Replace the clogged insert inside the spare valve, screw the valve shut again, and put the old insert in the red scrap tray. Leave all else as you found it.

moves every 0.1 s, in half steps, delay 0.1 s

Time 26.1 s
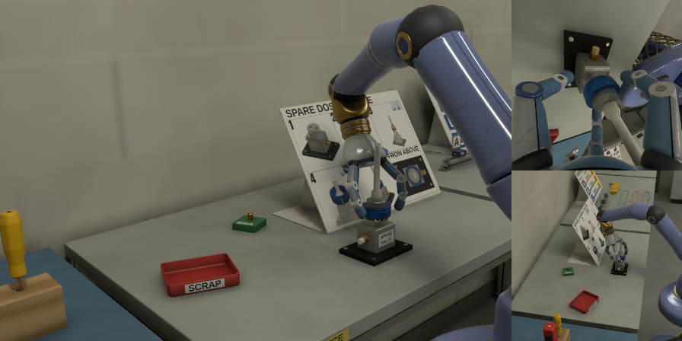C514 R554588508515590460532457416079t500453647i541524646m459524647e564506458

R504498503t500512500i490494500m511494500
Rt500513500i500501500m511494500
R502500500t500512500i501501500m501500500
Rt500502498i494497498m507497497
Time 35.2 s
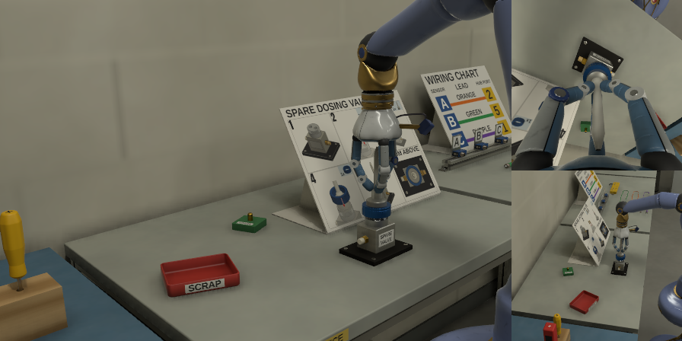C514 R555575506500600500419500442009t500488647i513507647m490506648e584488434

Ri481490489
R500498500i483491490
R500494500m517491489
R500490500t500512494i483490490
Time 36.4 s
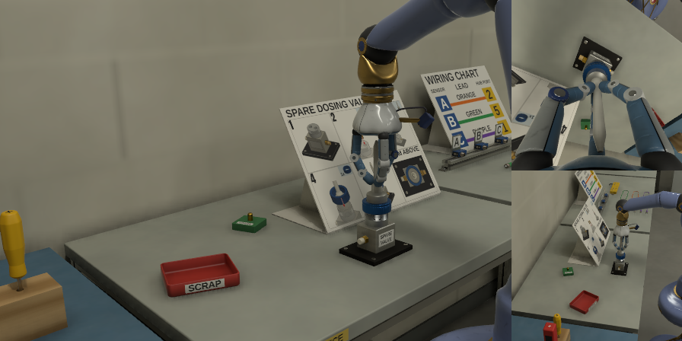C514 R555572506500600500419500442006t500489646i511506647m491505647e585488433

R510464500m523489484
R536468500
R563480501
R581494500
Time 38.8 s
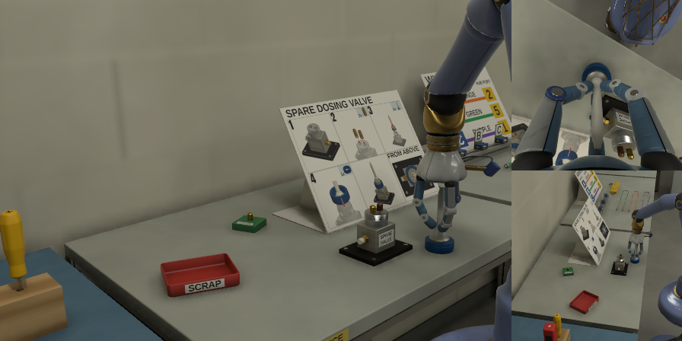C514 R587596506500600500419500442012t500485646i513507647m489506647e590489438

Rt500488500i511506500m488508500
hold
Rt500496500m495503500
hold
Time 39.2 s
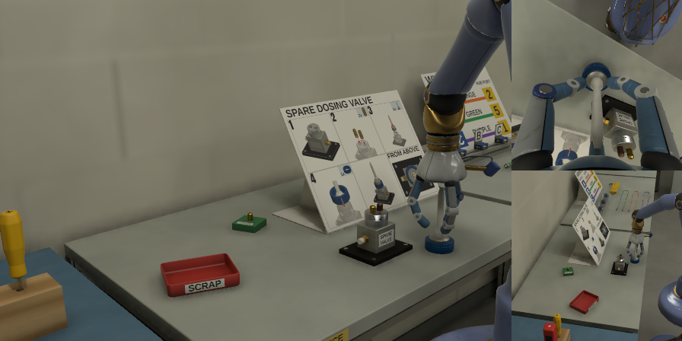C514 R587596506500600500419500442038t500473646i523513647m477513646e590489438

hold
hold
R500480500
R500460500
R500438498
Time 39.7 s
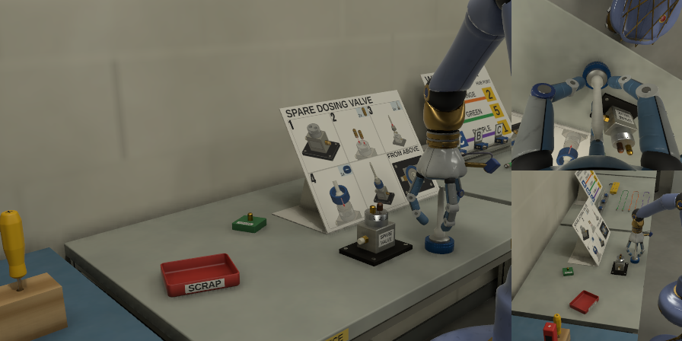C514 R587593506500600500419500442040t500472646i525514647m476514647e590489437

R500422500
R496414499
R486416501t500502500i497499500m502499500
R453444504498498500500i496498499m504498499
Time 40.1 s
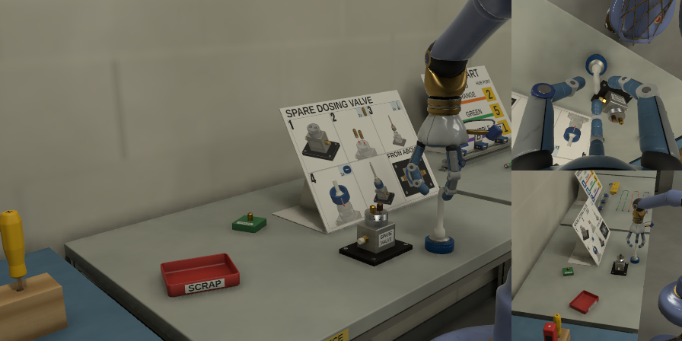C514 R586576506500600501418500442040t500472646i525514647m476514647e591487430

R418478506498494500500t500507497i490495496m510494496
R397500506500494500500t500504500i497498500m503498500
R395512506500494500500t500502499i497498499m503498499
R416526505500494502500t500506499i493496498m507496498
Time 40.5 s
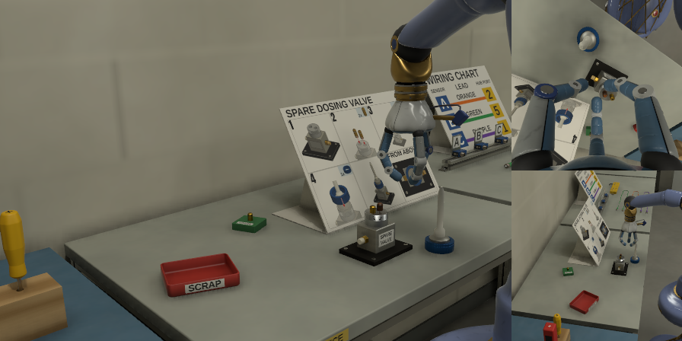C514 R568572507501600500420501439027t500477645i518510645m482510645e588487430

R440540504t500501501i500500501m500500501
R469544501t500502500i497499499m503498499
R488540500t500507497i491495496m509495496
R498526500t500500501i500500501m500500501
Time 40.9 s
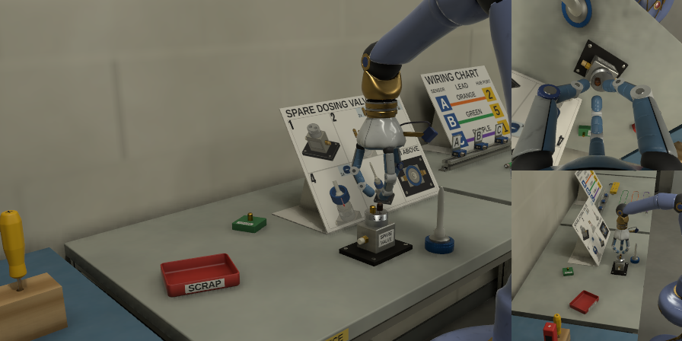C514 R557580508500600500422500438022t500480646i516509645m485509645e584489436

Rt500504499i496497499m504498499
Rt500495503i507504504m492504504
hold
Rt500497501m495503502
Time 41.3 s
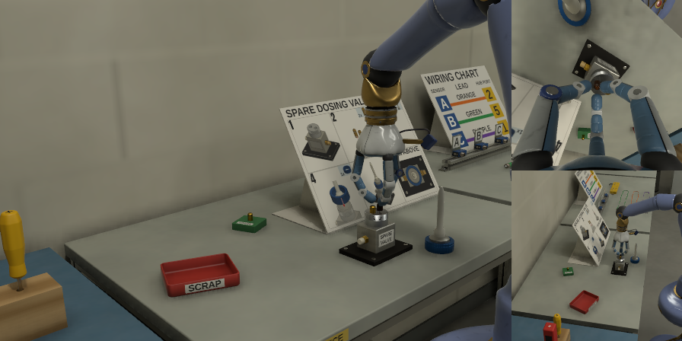C514 R557582508500600500422500438018t500482646i514508645m486508645e584489437

R502504500t500500501i502501501
R502508498
R502508498
R500508500
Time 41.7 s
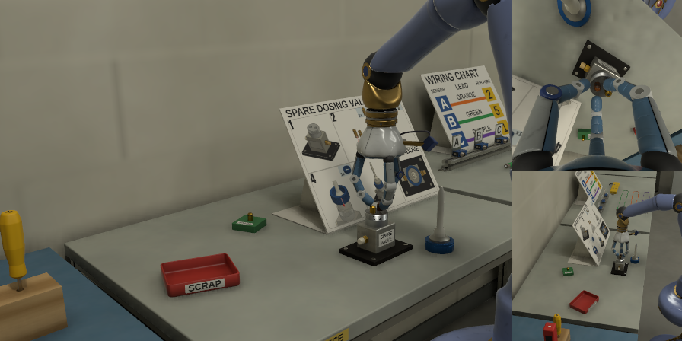C514 R557583508500600500422500438024t500480647i517510647m483510646e584489437

R500508500
R500506500
R500506500
R500506500
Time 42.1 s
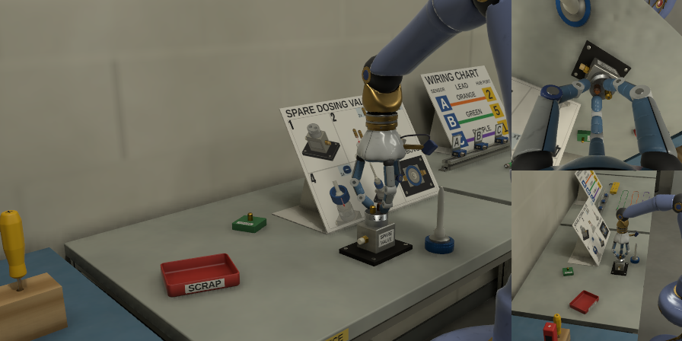C514 R557585508500600500422500438024t500480647i517510647m483510646e584490437

R500500500
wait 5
R500498500
R500496500t500504499i498499500m502499500
Rt500506499i496498500m503498500
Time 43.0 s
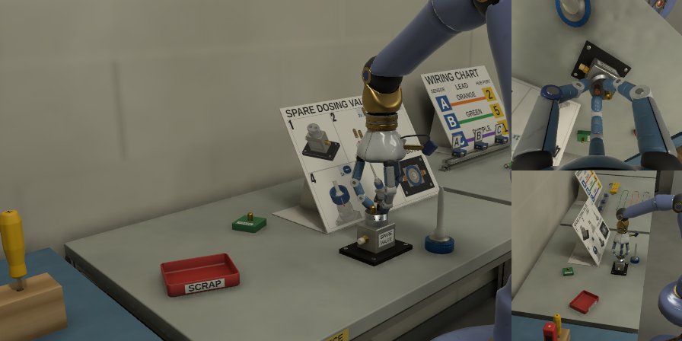C514 R558585508500600500422500438024t500480647i517510646m483510646e584490437

Rt500506500i496498500
Rt500504500i496498500m504498500
Rt500504500i496497500m504498500
Rt500505500i496497500
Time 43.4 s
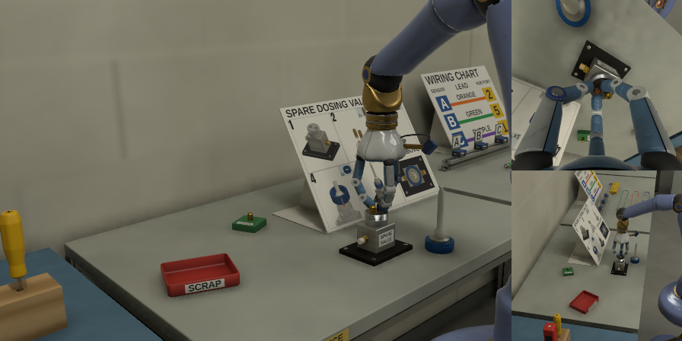C514 R557585508500600500422500438015t500486647i514508647m486508646e584490437

Ri495497500m504498500
Rt500499500i499500500m502499500
Rt500504497i494497496m505497497
Rt500508495i489494493m510494494
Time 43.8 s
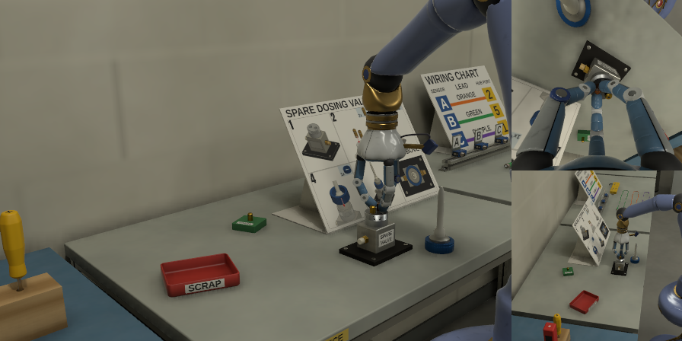C514 R558585508500600500422500438009t500489647i511506648m488507647e584489437

Rt500512494i486492491m513492492
hold
Rt500510495
hold
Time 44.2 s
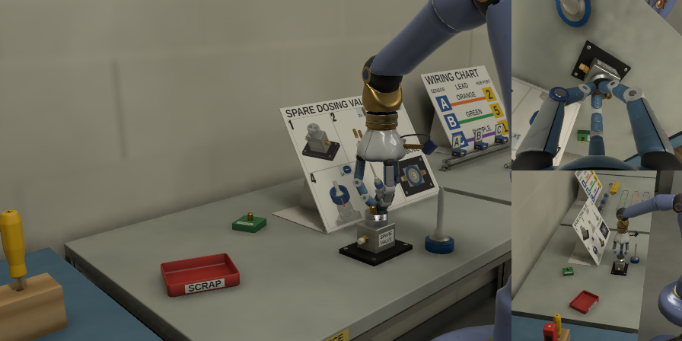C514 R558585508500600500422500438007t500490646i510506646m489506646e584490437

hold
R500488500
R500472500
R496458499
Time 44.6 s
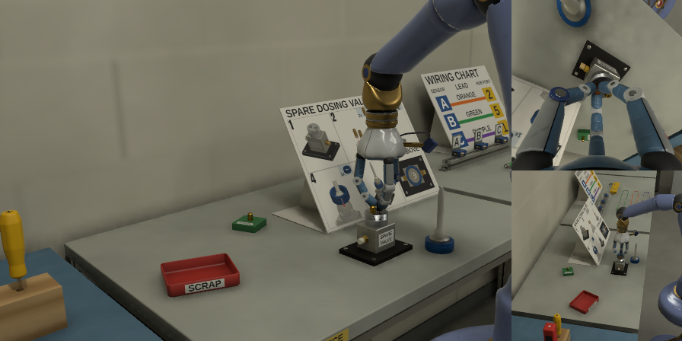C514 R557583508500600500422500438007t500490646i510506646m489506646e584489437

R487456496
R460472483
R434494470
R419506463
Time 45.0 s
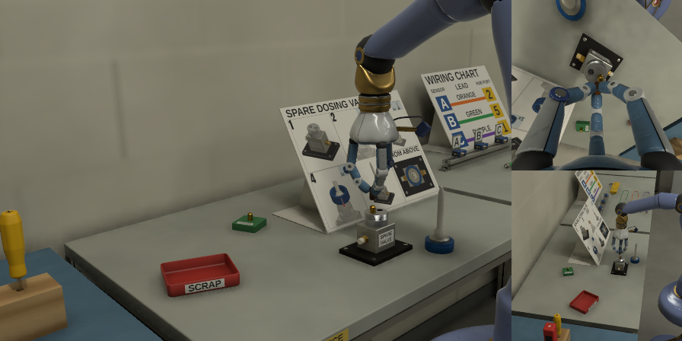C514 R552576505500600500422500438007t500490646i510506646m489506646e584488434

R415512463
R421522464
R431536467
R453554477t500508496i490494494m511494493
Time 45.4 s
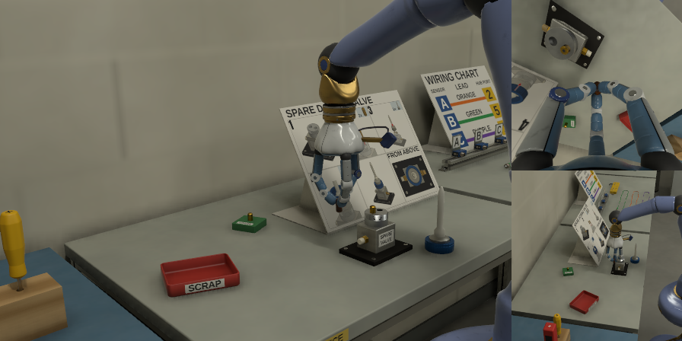C514 R534580497500600500422500438007t500490646i510506646m489506646e579489434

R475566490i488493493m512493492
R492572497t500509495m513493492
R498568498500500500500
R500552500i487493493
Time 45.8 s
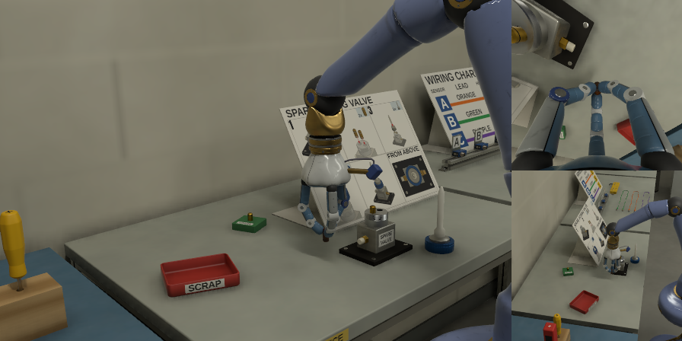C514 R529594495500600500422500438007t500490646i510505646m489506646e574492439

R500536500
R502526500
R500520500t500506498i492496496m508495496
R500510500t500502499i497499499m503498499
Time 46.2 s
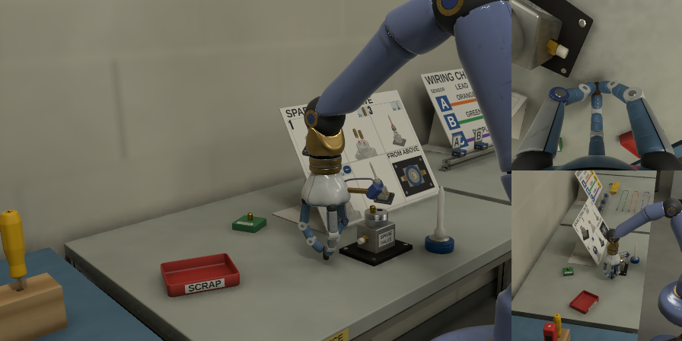C514 R529602495500600500422500438007t500490646i510505646m489506646e572494443

Rt500499500i501500500m499500500
Ri501501500m499501500
R500500500t500498499i502501499m499501499
Rt500498499i502501499m498501499
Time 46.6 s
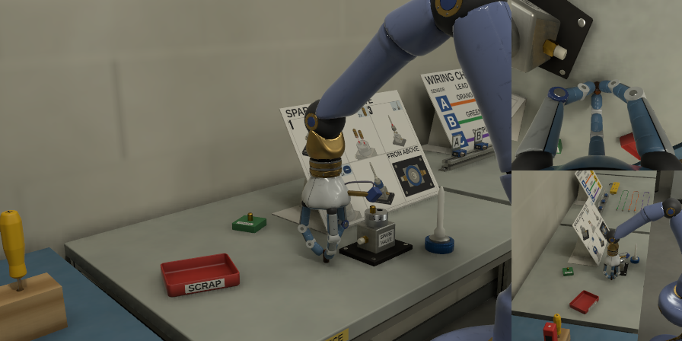C514 R529603495500600500422500438010t500488646i512506647m487507646e572494443

Rt500493500i505503500m495503500
Rt500490501i507505501m492505501
Rm494503501
Ri504503500
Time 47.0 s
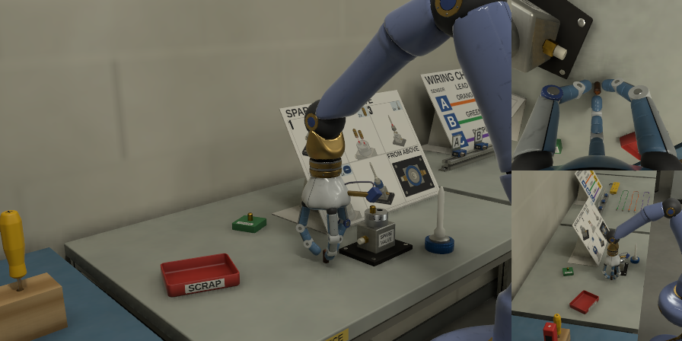C514 R529603495500600500422500438024t500481646i517510647m482510646e572494443

Rt500498500
hold
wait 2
R500478500
R497458506502500502500
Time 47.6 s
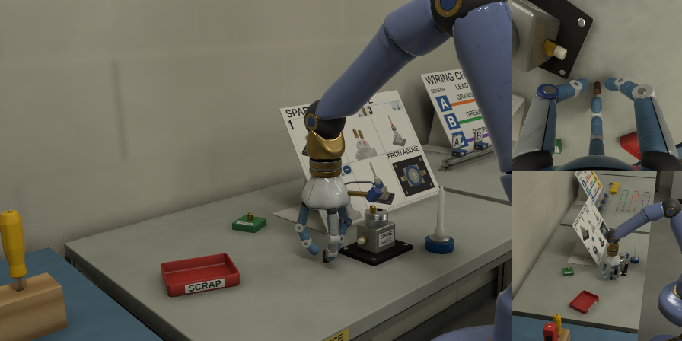C514 R529603495500600500422500438030t500477646i520511646m480511647e572494443

R481454529509506508500
R462464556516514515500
R447474578523520520500
R439482591528522525500
